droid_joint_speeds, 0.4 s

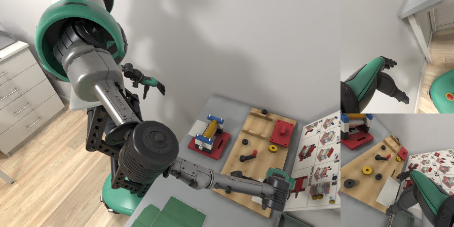R joints 39 67 -68 59 132 -41 -88, 450 -488 862, 6 -6 -100, 71 71 0, 96, tips 14 -9 124, 24 102 125, 7 102 125, -10 40 66, -21 39 59. L joints -49 11 0 110 1 -23 10, 185 246 744, 0 0 -100, -100 0 0, 96, tips 15 12 123, 21 -106 124, 4 -106 125, -13 -107 122, -28 -104 102. Torso joints 412. Base. Camera 126 -722 1579, 10 69 -72, 97 -24 -9

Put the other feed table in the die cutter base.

[-0.03, -0.11, 0.02, -0.14, 0.00, -0.01, -0.07, 0.00, 0.000, 0.000, 0.000, 0.000, 0.000, 0.000, 0.000, 0.000, 0.000, 0.000, 0.000, 0.000, 0.000, 0.000, 0.000, 0.00, 0.00, 0.00, 0.00, 0.00, 0.00, 0.00, 0.00, 0.000, 0.000, 0.000, 0.000, 0.000, 0.000, 0.000, 0.000, 0.000, 0.000, 0.000, 0.000, 0.000, 0.000, 0.000, 0.000, 0.000, 0.000, 0.000]
